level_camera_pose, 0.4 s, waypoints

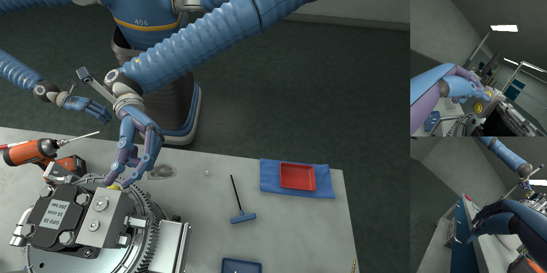R -418 795 505, 58 79 -21, 74 -62 -27, 30, tips 15 19 144, 23 64 142, 6 64 142, -10 65 137. L -143 360 110, -23 2 -97, -94 26 23, 4, tips 17 -28 144, 15 -61 142, 6 -34 81, -9 -32 70. Camera 837, 1 88 47, 100 -1 0
R395699376558579479574438473030t500500500i500500500m500500500r500500500 L464590278477502403406526523004t500500500i500500500m500500500r500500500

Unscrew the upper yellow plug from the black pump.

R396699376558579479574439473030t500499500m500501501 L464590277477501403406525523006t499506498i500501500r500500499
